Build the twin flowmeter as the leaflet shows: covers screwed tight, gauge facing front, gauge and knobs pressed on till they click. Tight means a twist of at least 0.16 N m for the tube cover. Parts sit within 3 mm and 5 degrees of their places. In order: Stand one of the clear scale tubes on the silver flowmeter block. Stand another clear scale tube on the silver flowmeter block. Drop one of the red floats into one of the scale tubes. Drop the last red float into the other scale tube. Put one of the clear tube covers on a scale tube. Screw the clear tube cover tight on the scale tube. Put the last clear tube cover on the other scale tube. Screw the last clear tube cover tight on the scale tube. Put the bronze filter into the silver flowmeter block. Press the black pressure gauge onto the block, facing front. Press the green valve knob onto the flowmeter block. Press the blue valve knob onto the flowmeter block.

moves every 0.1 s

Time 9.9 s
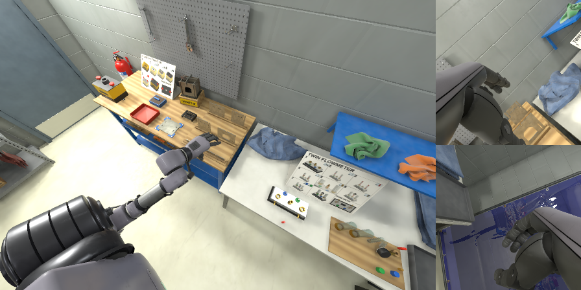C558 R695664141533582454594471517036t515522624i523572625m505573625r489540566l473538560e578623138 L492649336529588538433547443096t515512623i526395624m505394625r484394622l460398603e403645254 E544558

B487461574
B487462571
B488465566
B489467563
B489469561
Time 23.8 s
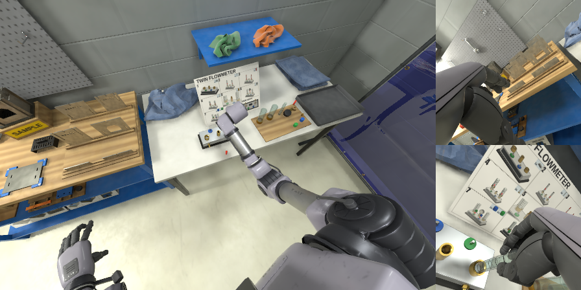C562 R521663373514599502484500599011t514532624i521558625m505558625r488543556l472540551e555643282 L396648235465588533549547426096t515512623i526395624m505394625r484394622l460398603e466644137 E461562

R500508500t501513496i499492497m500496499
R500508500t500504499i500497499m500499500
R500506500t500499500i500501500m500500499
R500503500m500500499
Rt501499500i500501500m500501500
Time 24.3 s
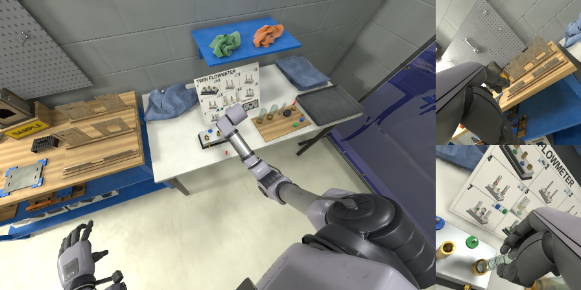C562 R521666373514599502484500599014t514530624i521559625m505559624r488543556l472540551e555644281 L396648235465588533549547426096t515512623i526395624m505394625r484394622l460398603e466644137 E461562

Ri500501500m500502500
Rt500498500i500503500m500504500
Rt500494500i501509500m500507501r500499503l500499502
Rt500491500i501512500m500510501r500499505l501498505
Rt501494500i501509500r500499505l501498506
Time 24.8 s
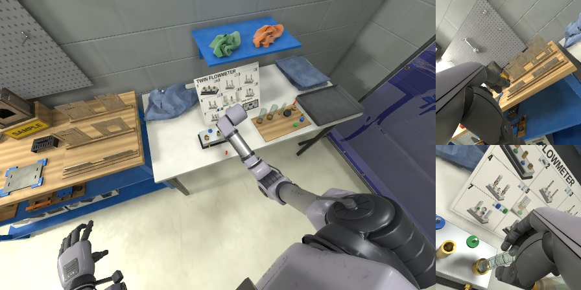C562 R521666373514599502484500599028t514524624i522567625m505567625r488542558l473539553e555644281 L396648235465588533549547426096t515512623i526395624m505394625r484394622l460398603e466644137 E461562

Rt500498500r500499506l500499505
Rr500499505l500500504
Rt500501500r500499504
R500498500
R500490500r500499501
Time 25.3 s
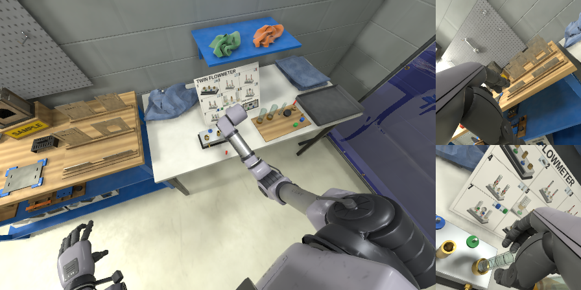C562 R521666373514599502484500599034t515522624i523572625m505571625r489541565l473538559e555644281 L396648235465588533549547426096t515512623i526395624m505394625r484394622l460398603e466644137 E461562

R501481500
R501477500
R504476502
R514478508
R526481514
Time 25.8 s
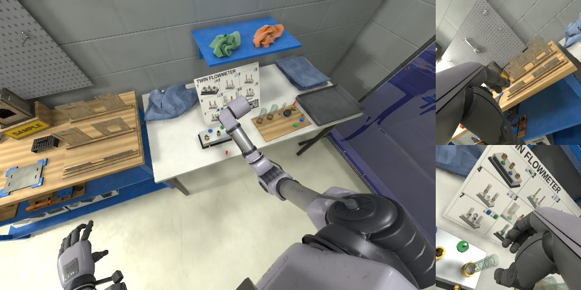C562 R523655374514599502484500599034t515522624i523572625m505571625r489540566l473538559e557642286 L396648235465588533548547426096t515512623i526395624m505394625r484394622l460398603e467644137 E461562

R537486519
R542493520
R544499520501500500500
R545502520
R545503521
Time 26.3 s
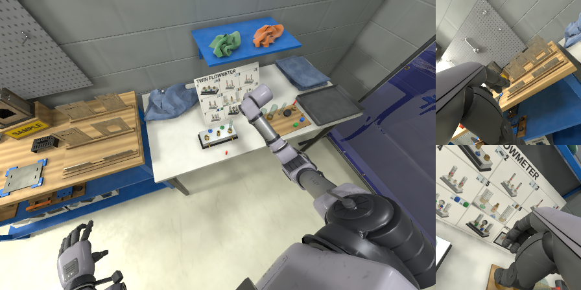C562 R546651385514599503484499599034t515522624i523572625m505571625r489540566l473538559e582634294 L396648235466588534548547426096t515512623i526395624m505394625r484394622l460398603e466644137 E461562

R544503521
R545504522
R545504522501500499500
R545503521
R544503520501500500500
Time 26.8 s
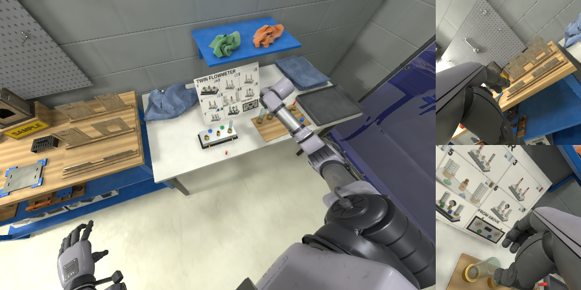C562 R571653397515599503484499599034t515522624i523572625m505571625r489540566l473538559e602621298 L396648235466588534549547426096t515512623i526395624m505394625r484394622l460398603e466644137 E461562

R545503522
R545504522501500500500
R544506522
R544510522
R542514521
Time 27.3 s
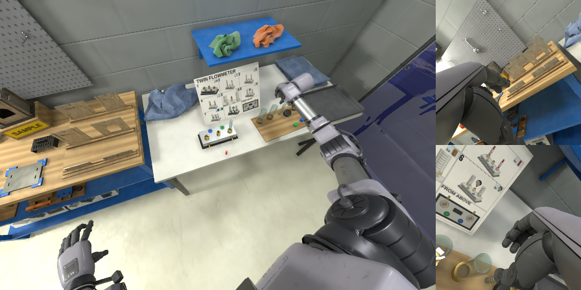C562 R595656409514599504484499599034t515522624i523572625m505571625r489540566l473538559e607612303 L396648235465588533549547426096t515512623i526395624m505394625r484394622l460398603e466644137 E461562

R536519518502500499500
R521523511
R509522505
R501514502
hold
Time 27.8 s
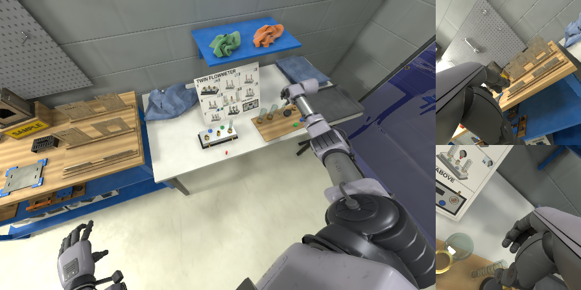C562 R607666414515599505484497599034t515522624i523572625m505571625r489540566l473538559e600612307 L396648235465588533549547426096t515512623i526395624m505394625r484394622l460398603e467644137 E461562

hold
hold
hold
R505502500499500504500
R511506501499500509500
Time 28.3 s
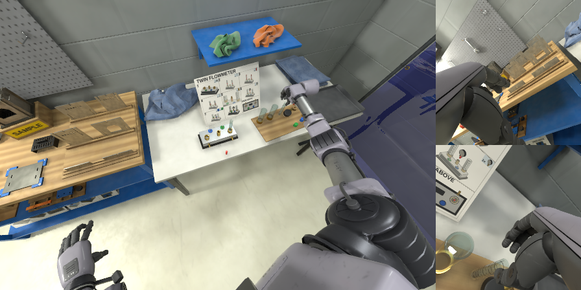C562 R608667414511599505484497599034t515522624i523572625m505571625r489540566l473538559e599612308 L396648235465588533549547426096t515512623i526395624m505394625r484394622l460398603e467644137 E461562

R511510501499500511500
R506515500498500510500t500502500i500498500m500498500
R502517500499500506500t500505500i499495500m500495500
R500516500t500505500m500495500
R500511499t500505500i499495500m500495500
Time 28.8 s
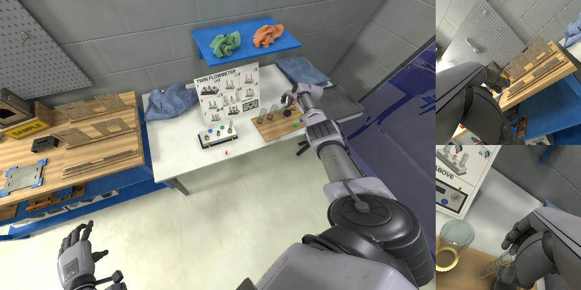C562 R610675414499600503484497599025t515527624i522567625m505567625r489540566l473538559e593606314 L396648235465588533549547426096t515512623i526395624m505394625r484394622l460398603e467644137 E461562

Rt500504500i499494500m500495500
Rt500504500i499494500m500495500
Rt500504500i499494500m500495500
Rt500504500i499494500m500495500
R500499500t500499500i499494500m500494500
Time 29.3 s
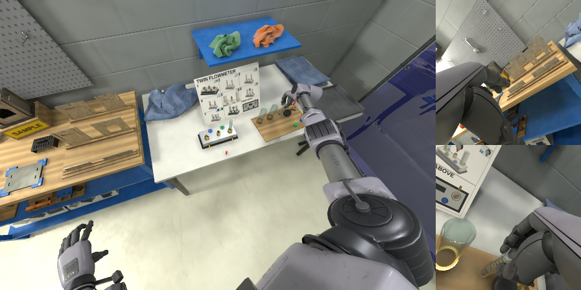C562 R610675414499600503484497599014t515531625i522559626m505560626r489540566l473538559e592606314 L396648235465588533549547426096t515512623i526395624m505394625r484394622l460398603e466644137 E461562

R500492500t500504499i500497499m500498499
R500485500t501512496i500496497m500497497r500501498l500500498
R501481500t502520494i500495497m500495497r500500497
R500481501t502519494i499493497m500494497l500500497
R500488500t502517495m500493497r500500497
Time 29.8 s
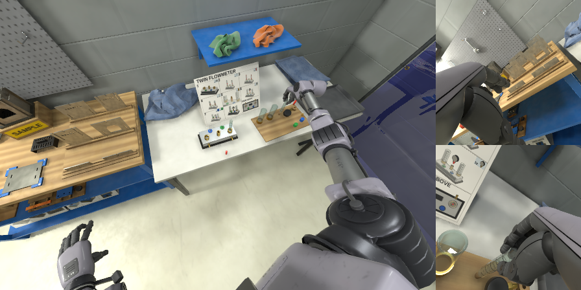C562 R610667415500600503484497599011t515533624i522559625m505560625r489540563l473538557e599608311 L396648235465588533549547426096t515512623i526395624m505394625r484394622l460398603e466644137 E461562

Rt502515495i499491497m500492496r500500497l500500498
Rl500500498
Rr500500497l500500498
R500497501
R500486500500498500500r500501497l500501498
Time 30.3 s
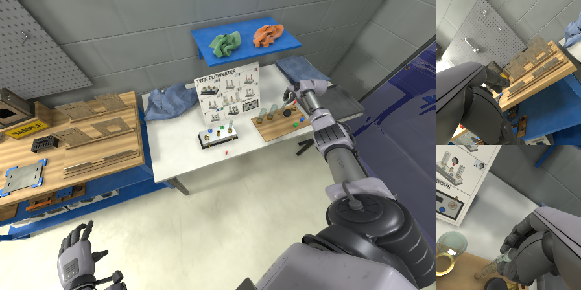C562 R610666414499600503484497599011t515533624i522559625m505559625r489540559l473538554e600607310 L396648235465588533549547426096t515512623i526395624m505394625r484394622l460398603e466644137 E461562

R499473500500496500500
R499462499500495500500
R494456498500495501500m500493497r500501499l500501498
R482460495499494501500
R468471494499494500500
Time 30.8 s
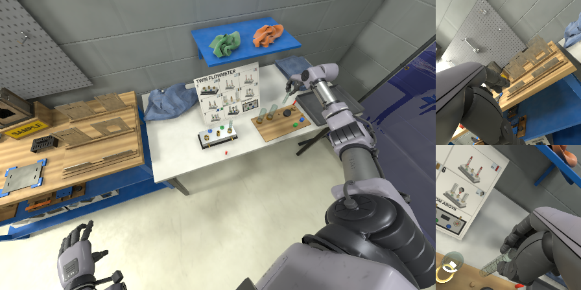C562 R604646413499600503474497597011t515533624i522559625m505559625r488542556l472540551e610601307 L396648235465588533549547426096t515512623i526395624m505394625r484394622l460398603e466644137 E461562

R456481492500494500500r500501499l500501499
R451490491500494501500
R449492491499493501500
R448491492499493501500
R448490492500494500500
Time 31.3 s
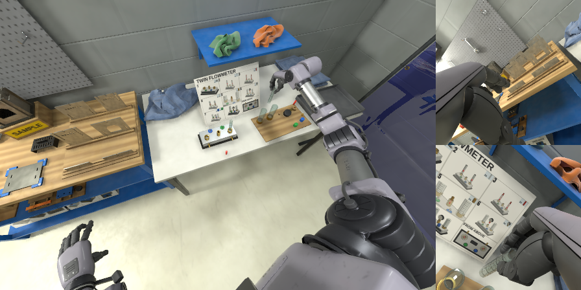C562 R577639409498600503463497593011t515533624i522559625m505559625r488543556l472541550e607605307 L396648235465588533549547426096t515512623i526395624m505394625r484394622l460398603e467644137 E461562

R449491491500494500500
R450492491500493500500
R451492492500493500500
R451492491500494501500
R453494489499494501500
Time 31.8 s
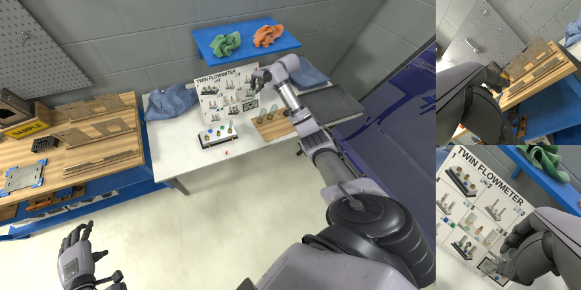C562 R550635404498600503452496588011t515533624i522559625m505559625r488543556l472541550e591615309 L396648235465588533549547426096t515512623i526395624m505394625r484394622l460398603e467644138 E461562

R454497483499493500500
R455500478500494500500
R457504474500494500500
R457508471500494500500
R458510470500494500500
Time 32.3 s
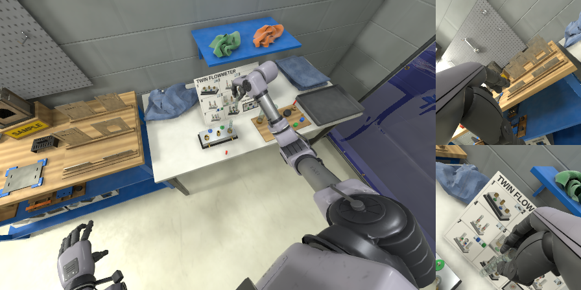C562 R525637390498600503443496582011t515533624i522559625m505559625r488543556l472541550e576624306 L396648235465588533549547426096t515512623i526395624m505394625r484394622l460398603e467644138 E461562

R458511468499493500500
R459512468499493500500
R461512470500494500500
R460511470500494500500
R459510470499493500500
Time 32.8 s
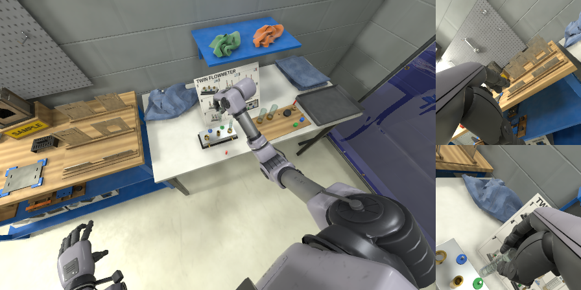C562 R503643373498600502433497574011t515533624i522559625m505559625r488543556l472541550e557635295 L396648235465588533549547426096t515512623i526395624m505394625r484394622l460398603e467644138 E461562

R460510469499494500500
R461512469500494500500
R467520472500494500500
R475527478499494500500
R486527488499496500500
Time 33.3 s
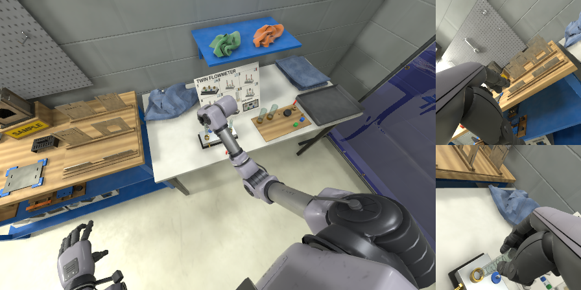C562 R485653359497600501425497566011t515533624i522559625m505559625r488543556l472541550e540640281 L396648235465588533549547426096t515512623i526395624m505394625r484394622l460398603e467644138 E461562

R495523497500498500500
R499514500
hold
hold
hold
R502501504
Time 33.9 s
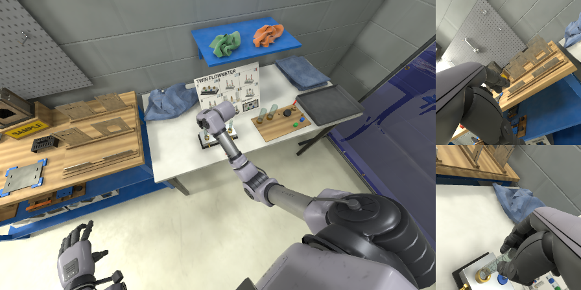C562 R484658359497600501424497565011t515533624i522559625m505559625r488543556l472541550e540642279 L396648235465588533549547426096t515512623i526395624m505394625r484394622l460398603e466644137 E461562

R504501506501500501500
R503500505t501516495
R501500501500500500500
hold
hold
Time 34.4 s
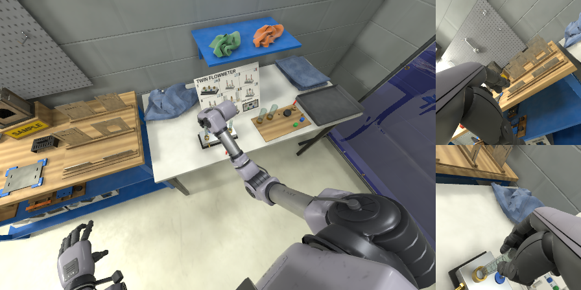C562 R485659360497600502424497565011t515533624i522559625m505559625r488543556l472541550e542642280 L396648235465588533549547426096t515512623i526395624m505394625r484394622l460398603e466644137 E461562

R499501500
R499501500499500500500
R499501500
R500501500
R500503500
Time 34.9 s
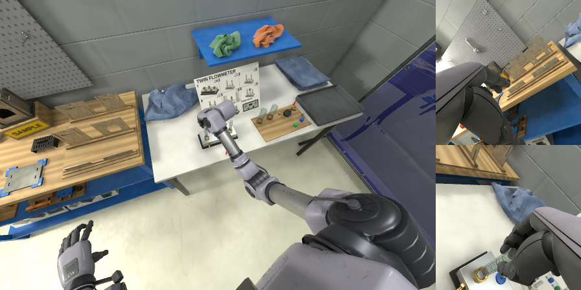C562 R485659360497600501424497565011t515533624i522559625m505559625r488543556l472541550e541642280 L396648235465588533549547426096t515512623i526395624m505394625r484394622l460398603e466644137 E461562

R500505500
R500507500
R500506499
R500504499
hold
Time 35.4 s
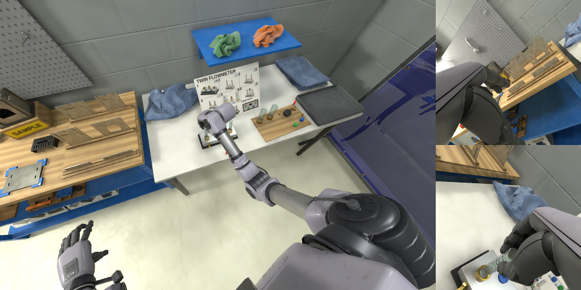C562 R485662360497600501424497565011t515533624i522559625m505559625r488543556l472541550e542642279 L396648235465588533549547426096t515512623i526395624m505394625r484394622l460398603e466644137 E461562

hold
hold
R500504500
R499508500500500499500t501512496i500493498m500495498
R499508500t500504499i500498499m500498499
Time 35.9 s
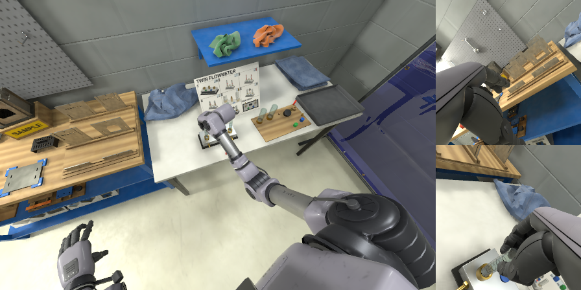C562 R485664360498600501424498565012t515533624i522559625m505560625r488543556l472541550e542642279 L396648235465588533549547426096t515512623i526395624m505394625r484394622l460398603e466644137 E461562

R499506500t500499500i500501500m500501500
hold
Rt500499500i500501500m500501500
R500500500i500501500m500501500
Rt500497500i500503500m500503500
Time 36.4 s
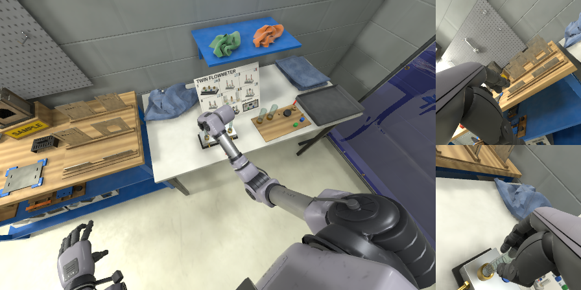C562 R485665360498600501424498565016t514531624i522561625m505562625r488543556l472541550e542642278 L396648235465588533549547426096t515512623i526395624m505394625r484394622l460398603e466644137 E461562

Rt500493500i501507500m500508500r500499503l500499502
Rt501491500i501510500m500509500r500499505l501498505
Rt501494500r500499506l501498506
Rr500499506l501498506
Ri500501500r500499505l500499504
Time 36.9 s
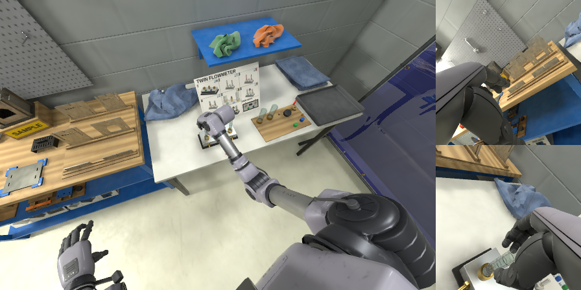C562 R485665360498600501424498565034t515522624i523571625m505571625r489541563l473538557e542642278 L396648235465588533549547426096t515512623i526395624m505394625r484394622l460398603e466644137 E461562

R500496501r500499504
R500487501l500500501
R501479501t500504500i500497500m500497500l500500501
R503477499t500503500i500499500m500499500
R511481493500500501500t500508499i500496499m500496499r500500499l500500499
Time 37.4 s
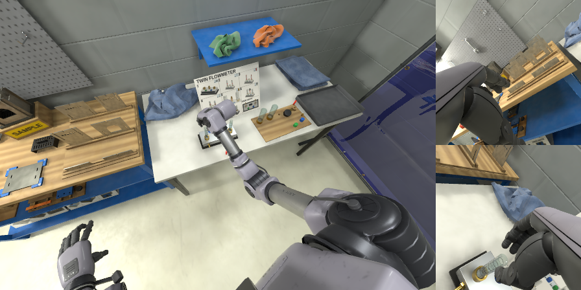C562 R486657360497600501424497565030t515525624i523570625m505569625r489540566l473537559e541641280 L396648235465588533549547426096t515512623i526395624m505394625r484394622l460398603e466644137 E461562

R525488483501500501500t500501500i500498500m500498500r500500501l500500501
R536501475501500501500t500502500m500498500r500499500l500501500
R541514473501500501500t500508498i500496499m500496499r500500498l500500499
R540525474501500501500t500499500i500501500m500501500r500501500l500499500
R534534478i500500501m500501500r500500501l500500501
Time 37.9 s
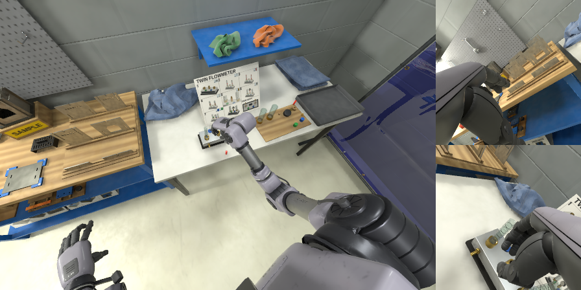C562 R505662347496600504425494566021t515530623i522567625m505566625r489540565l473537559e563649270 L396648235466588533549547426096t515512623i526395624m505394625r484394622l460398603e466644137 E461562

R528541481500500501500i500502501m500502501l500500501
R522545484501500502500
R517544487
R510537493501500501500
R504527498
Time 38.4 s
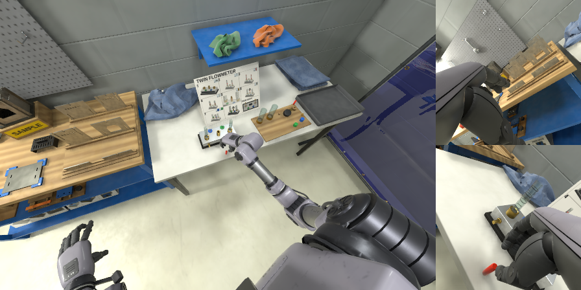C562 R515685340494600505425492565026t515527624i522568625m505568625r489540566l473538560e580650257 L396648235465588533549547426096t515512623i526395624m505394625r484394622l460398603e466644137 E461562

R501513500
hold
hold
R501506499
R501512497t500501500i500498500m500498500
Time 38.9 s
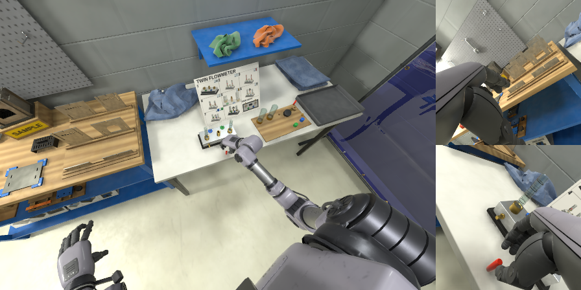C562 R515688340493600505425492565026t515527624i522568625m505568625r489540566l473538560e580650255 L396648235465588533549547426096t515512623i526395624m505394625r484394622l460398603e466644137 E461562

R501514497t500504500i499495500m500495500
R501513499i499495500m500495500
R500508500i499494500m500495500
Rt500503501i499494500m500495500
Ri499494500m500495500
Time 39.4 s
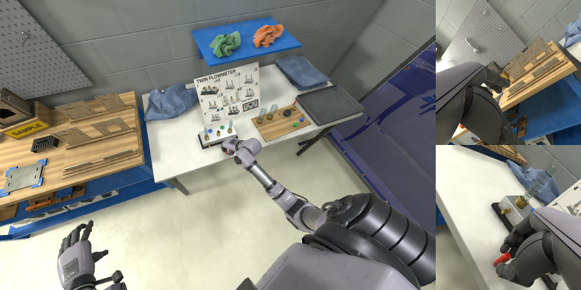C562 R515692339493600505425491565014t515531625i522559626m505560625r489540566l473538560e580651254 L396648235465588533549547426096t515512623i526395624m505394625r484394622l460398603e466644137 E461562

R500500500t500504500i499494500m500495500
Rt500506500i499494500m500495500
R500499500t500506500i499494500m500495500
R500495500t500501500m500494500
R500490500t500505498i500496498m500498498r500500499
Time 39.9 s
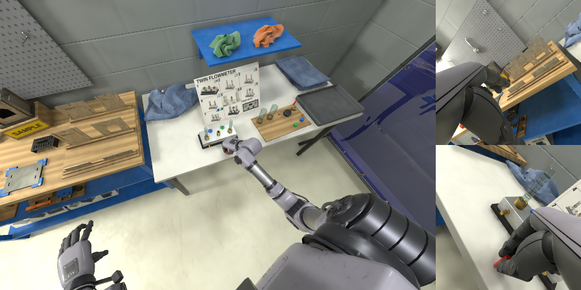C562 R515691339493600505425491565005t515533625i521553626m505554627r489540566l473538560e580651254 L396648235465588533549547426096t515512623i526395624m505394625r484394622l460398603e466644137 E461562

R500486500t501510496i500495497m500497497r500500497l500500498
R500485500t501515495i500495497m500497497
R500490500t501513496m500495498r500500497l500500497
Rr500500497
Rt501511497r500500497l500500498
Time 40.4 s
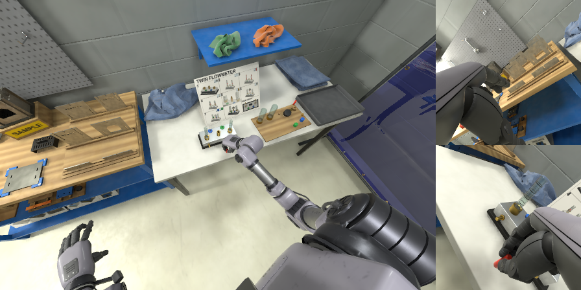C562 R515686339493600506425491565003t515536624i521553625m505555625r489540562l473538557e581650255 L396648235465588533549547426096t515512623i526395624m505394625r484394622l460398603e466644137 E461562

Rm500494497r500500497l500500498
R499499500
R495490503r500501497l500500498
R490480507501500499500
R484470511r500501498l500501498
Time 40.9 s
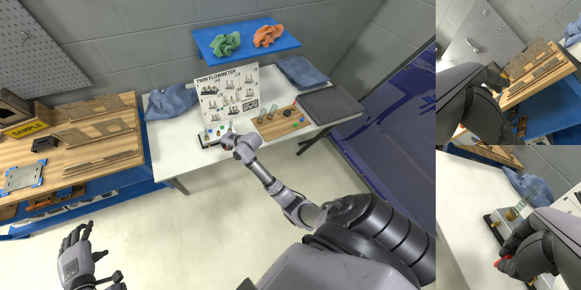C562 R512680341494600506425492565003t515536624i521553625m505555625r488541558l473538554e578651257 L396648235465588533549547426096t515512623i526395624m505394625r484394622l460398603e466644137 E461562

R480463513500500498500
R479460515r500501499l500501498
R479460516500500498500
R478460516
R475462516500500498500r500501499l500501499
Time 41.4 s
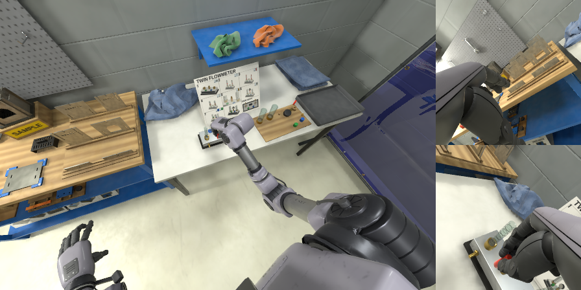C562 R500658350497600506425494565003t515536624i521553625m505555625r488542557l473539552e560649269 L396648235465588533549547426096t515512623i526395624m505394625r484394622l460398603e467644138 E461562

R472465518
R470470519500500499500
R471480518500500498500
R474489516
R485503509
